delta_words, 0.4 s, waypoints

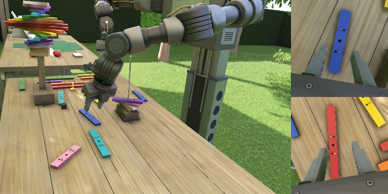R -179 293 1206, 10 91 -41, -97 0 -24, 42. L -167 363 803, -32 86 39, 78 0 63, 42. Base. Camera 427, 3 36 93, 100 -9 0

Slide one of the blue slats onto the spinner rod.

R right 0 L right 2 down 45 near 2 tipaway 0 B500500500
